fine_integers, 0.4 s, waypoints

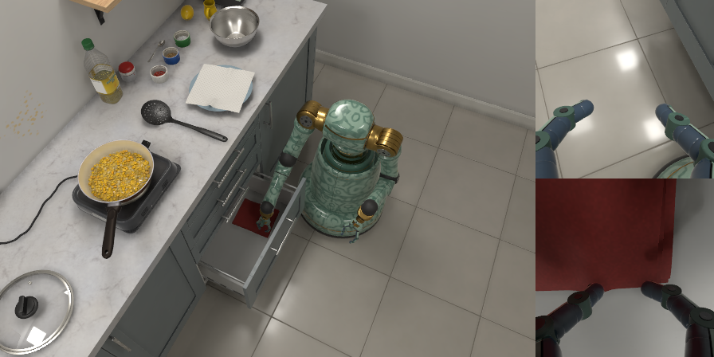R 436 -251 214, 24 -5 -97, 0 100 -5, 23, tips 0 -19 95, 0 15 95. L 417 151 465, 60 -25 -76, -39 -92 0, 40, tips 0 25 97, 0 -25 97. Camera 1258 266 2193, -47 -27 -84, -45 89 -3
43630,-25092,21405,-71,28956,-697,2291,0,-1860,9511,0,1521,9514,41666,15122,46453,27705,-5662,10204,3962,0,2542,9657,0,-2510,9675

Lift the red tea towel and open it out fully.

43794,-24574,21205,-72,28966,-797,3109,0,-1878,9605,0,1723,9646,41620,15117,46425,27762,-5681,10250,4033,0,2555,9660,0,-2518,9670
